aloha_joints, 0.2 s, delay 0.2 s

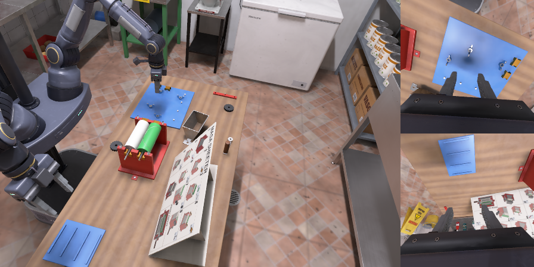R joints -28 23 -69 84 24 56 -47, 508 -440 276, 42 0 -91, 0 100 0, 61. L joints -8 30 -14 92 -16 58 23, 493 262 139, 0 0 -100, -33 94 0, 44. Torso joints 504. Base. Camera 908 -680 933, -13 67 -73, 96 27 8
[-0.135, 0.524, -0.243, 1.613, -0.272, 1.005, 0.404, 0.40, -0.481, 0.399, -1.212, 1.463, 0.424, 0.983, -0.812, 0.55, 0.504, 0.000, 0.000, 0.000]

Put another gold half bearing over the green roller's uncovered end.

[-0.103, 0.527, -0.316, 1.604, -0.227, 0.983, 0.575, 0.41, -0.481, 0.399, -1.212, 1.463, 0.424, 0.983, -0.812, 0.55, 0.504, 0.000, 0.000, 0.000]
